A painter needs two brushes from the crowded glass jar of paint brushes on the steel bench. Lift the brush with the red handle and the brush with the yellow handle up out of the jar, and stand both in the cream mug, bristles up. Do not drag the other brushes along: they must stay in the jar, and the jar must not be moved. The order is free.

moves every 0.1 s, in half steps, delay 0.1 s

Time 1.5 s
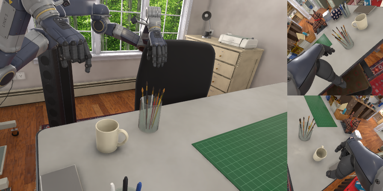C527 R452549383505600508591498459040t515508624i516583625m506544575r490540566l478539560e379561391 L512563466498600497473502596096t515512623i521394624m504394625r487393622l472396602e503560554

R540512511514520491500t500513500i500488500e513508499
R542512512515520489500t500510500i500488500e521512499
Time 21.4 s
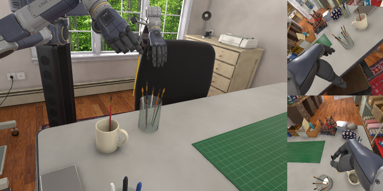C527 R492535384565573522522509403000t515538624i516556625m506544570r490540562l478540556e387538386 L512563466498600497473502596096t515512623i521394624m504394625r487393622l472396602e504560555

R432552456496524499500e434540518
R439552461496520499500e444542520
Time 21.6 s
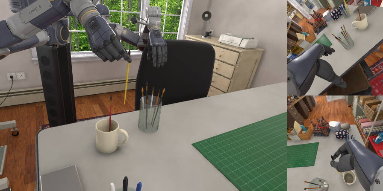C527 R484541378567572514513508401000t515538624i516556625m506544570r490540562l478540556e379543388 L512563466498600497473502596096t515512623i521394624m504394625r487393622l472396602e504559555

R449550470498516500500e454540520
R460546476500512500500e461532520
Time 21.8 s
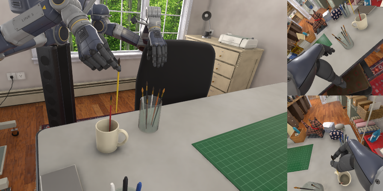C527 R479547374569572510506507400000t515538624i516556625m506544570r490540562l478540556e373547390 L512563466498600497473502596096t515512623i521394624m504394625r487393622l472396602e504560555

R475534486500506500500e474526515
R483522492500504500500
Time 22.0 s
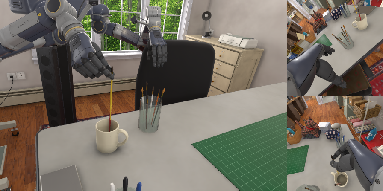C527 R476551372569572508504507400000t515538624i516556625m506544570r490540562l478540556e370550392 L512563466498600497473502596096t515512623i521394624m504394625r487393622l472396602e504560555

R492510498
hold
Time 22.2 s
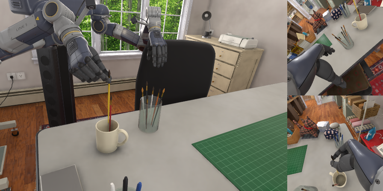C527 R475552371569572507503507400000t515538624i516556625m506544570r490540562l478540556e369552392 L512563466498600497473502596096t515512623i521394624m504394625r487393622l472396602e504560555

hold
R498506501
